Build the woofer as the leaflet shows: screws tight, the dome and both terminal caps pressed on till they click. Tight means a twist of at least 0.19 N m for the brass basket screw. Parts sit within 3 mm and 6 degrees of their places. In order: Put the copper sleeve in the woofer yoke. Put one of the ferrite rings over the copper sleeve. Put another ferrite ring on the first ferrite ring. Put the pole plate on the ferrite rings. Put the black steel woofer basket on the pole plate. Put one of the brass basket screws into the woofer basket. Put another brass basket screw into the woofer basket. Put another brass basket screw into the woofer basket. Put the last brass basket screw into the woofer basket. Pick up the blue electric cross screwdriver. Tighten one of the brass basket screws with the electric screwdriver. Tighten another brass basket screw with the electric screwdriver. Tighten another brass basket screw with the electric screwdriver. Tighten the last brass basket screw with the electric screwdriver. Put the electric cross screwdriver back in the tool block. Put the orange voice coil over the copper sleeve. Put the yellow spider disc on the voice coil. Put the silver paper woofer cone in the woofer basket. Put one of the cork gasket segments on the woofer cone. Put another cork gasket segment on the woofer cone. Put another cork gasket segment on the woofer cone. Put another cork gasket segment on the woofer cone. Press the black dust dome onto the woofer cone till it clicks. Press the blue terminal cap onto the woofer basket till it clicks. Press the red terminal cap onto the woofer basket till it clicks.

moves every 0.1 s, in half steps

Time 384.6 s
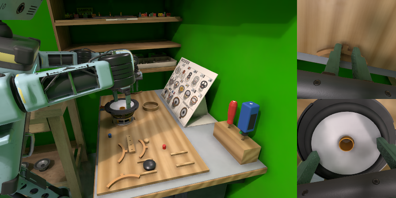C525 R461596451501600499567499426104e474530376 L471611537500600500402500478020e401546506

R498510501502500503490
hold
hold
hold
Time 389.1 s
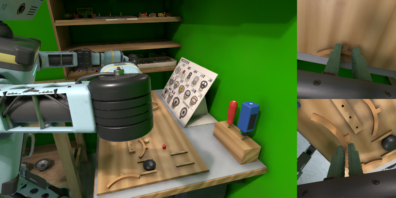C525 R470594390500600500598500480008e487527313 L472611537500600500402500478020e401546506

R510462595500536500500
R510486607500540500500
R511498609500542500500
R511502609500542500500
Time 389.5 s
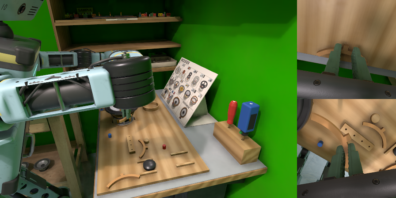C525 R473591413499600499587500451008e488525335 L472611537500600500402500478020e401546506

R510502610502542499500e484500603
R510504607502542499500
R511502590502534499500
R508504565502524499500
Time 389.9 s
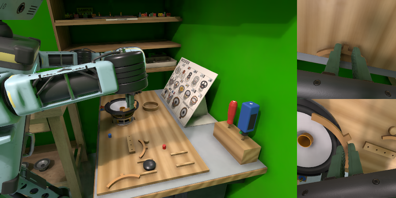C525 R474591434499600499571500430008e483526356 L472612537500600500402500478020e401546506

R505502535502514499500
hold
hold
R502500499
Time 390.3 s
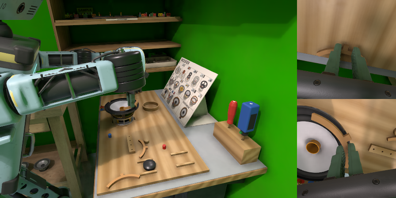C525 R475591436500600500568500427008e482526360 L472611537500600500402500478020e401546506

hold
R500502500499502498500
R498504501
R498512501
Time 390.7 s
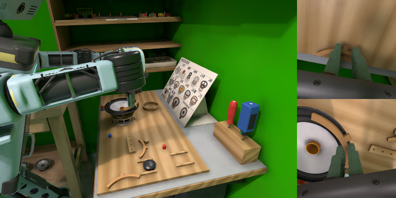C525 R475592437501600500567499426008e482526360 L472611537500600500402500478020e401546506

R500522500
R500522500
R500516500
hold
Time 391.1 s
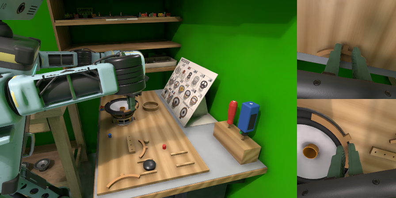C525 R475596436501600500567499426008e482528361 L472611537500600500402500478020e401546506

hold
hold
R500500500499500498514
R500500500499500498507
hold
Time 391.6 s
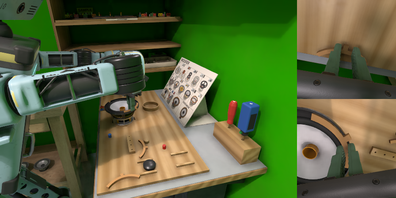C525 R475596436501600499567499426008e482528361 L472611537500600500402500478020e401546506

hold
hold
hold
R500496500
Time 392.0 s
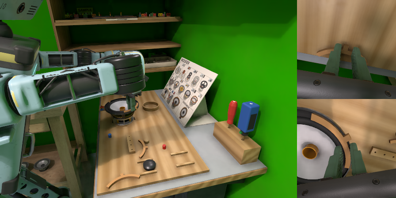C525 R475596436501600499567498426015e482528361 L472611537500600500402500478020e401546506

R501476497
R503456491500496500504
R513472462501484502500
R525502430501472502500
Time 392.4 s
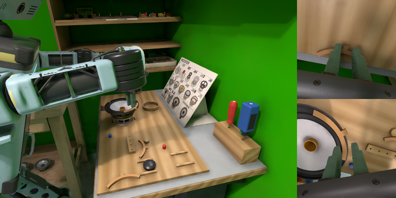C525 R476590433501600500571499430019e483525357 L471611537500600500402500478020e401545506

R529524412498466501500
R528532413498466501500
R526534414500466500500e514508415
R526534414500466500500
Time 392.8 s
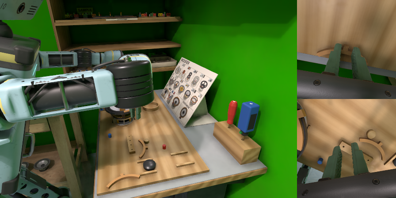C525 R482596414501600500587499450019e488528338 L472611537500600500402500478020e401546506

R529534415500466500500
R529538415500466500500
R527540416501468502500
R523542424501470502500
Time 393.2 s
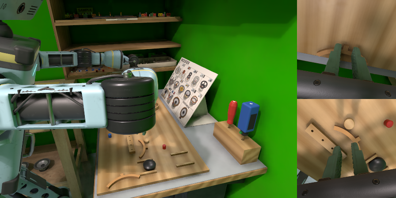C525 R488604396500600500596500474019e488532320 L472611537500600500402500478020e401546506

R515546448500480500500
R507542478
R504524495497498499500
R502508499
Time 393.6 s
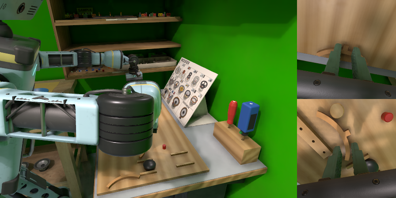C525 R490612388500600500599500483019e487536314 L472611537500600500402500478020e401546506

R500500500500500500500
hold
R500504500
R500518500
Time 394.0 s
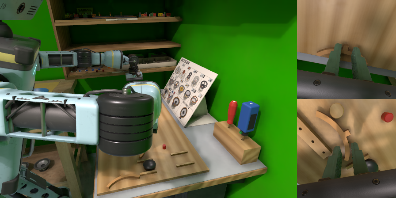C525 R490613388500600500599500483019e487536314 L472611537500600500402500478020e401546506

R498530501500498500500e502508506
R498526501
R501514502
R500506500
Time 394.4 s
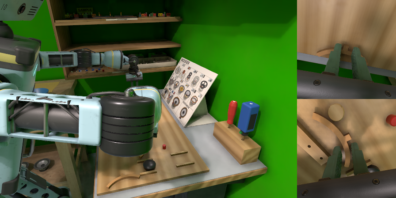C525 R490617389500600500599500484019e487537316 L472611537500600500402500478020e401546506

hold
hold
R500500500500500500481
hold
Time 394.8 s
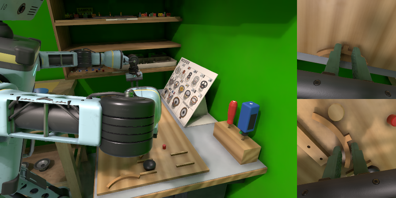C525 R490618389500600500599500484014e487538316 L472611537500600500402500478020e401546506

hold
hold
hold
hold
R500472500
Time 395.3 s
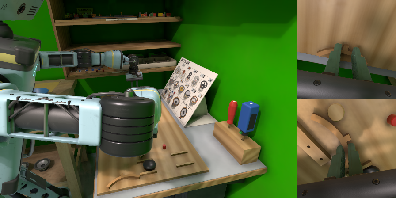C525 R490618389500600500599500484008e487538316 L472611537500600500402500478020e401546506

R500442500
R499418503
R498408511500496500500
R494412533500488500500e501454523
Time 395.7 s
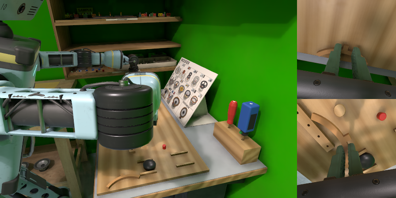C525 R490602390500600500599500485008e487531314 L472611537500600500402500478020e401546506

R490426556498480501500
R485450578498474501500
R482474590500470500500
R482488597502466499500
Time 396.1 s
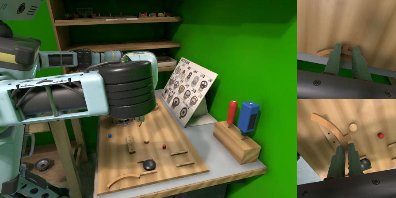C525 R487590405500600499600500503008e488525329 L472612537500600500402500478020e401546506

R480496598502466499500
R480498598500466500500
R483498599500466500500e481500596
R483498599502466499500
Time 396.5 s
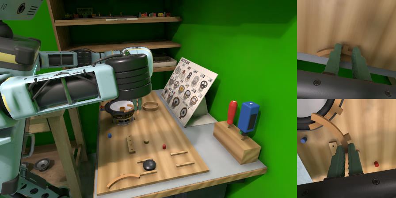C525 R483589427499600499596501529008e485526350 L472611537500600500402500478020e401546506

R480498598502466499500
R480498598502466499500
R481498600502464499500
R482498597502466499500
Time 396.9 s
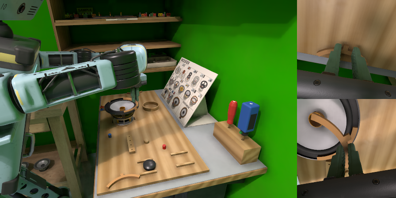C525 R479589448500600499585501553008e477528372 L472611537500600500402500478020e401546506

R483502592502468499500
R488512571502474499500
R493518546502484499500
R499512520
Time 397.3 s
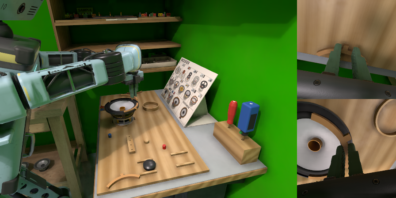C525 R475591464500600500573501568008e465531388 L471611537500600500402500478020e401546506

R501504504
hold
hold
R500502500
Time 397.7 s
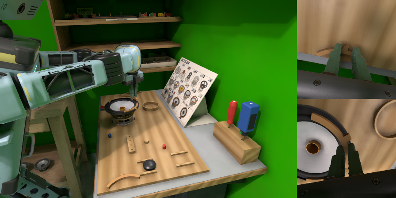C525 R475591464500600500573500568008e464532388 L472611537500600500402500478020e401546506

R500506500499504498500
R500514500
R500520500
R501518502
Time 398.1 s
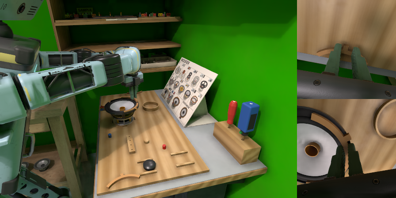C525 R475594464501600500574500567008e464533388 L472611537500600500402500478020e401546506

R501514502
R500508500
hold
hold
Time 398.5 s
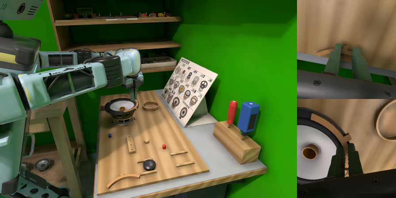C525 R475596465501600500574500567008e464534389 L472611537500600500402500478020e401546506

R500500500500500500514
R500500500500500500507
hold
hold
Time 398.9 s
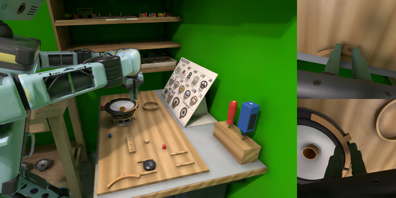C525 R475596465501600500574500567015e464534389 L472611537500600500402500478020e401546506

R500484500 L500510500
R500456500 L501526497
R499444481500508500504 L501532497500502500500
R497454446500522500500 L500522500
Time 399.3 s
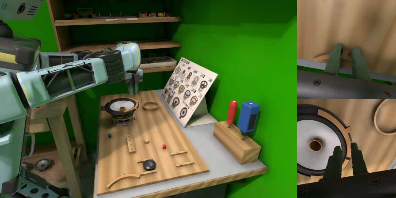C525 R475587462501600500577499564019e465530387 L472616537500600500402500479020e402548505

R495478419500536500500 L500510500500500500480
R495502404498542501500
R493518398499544503500
R492522396499546503500e548492404
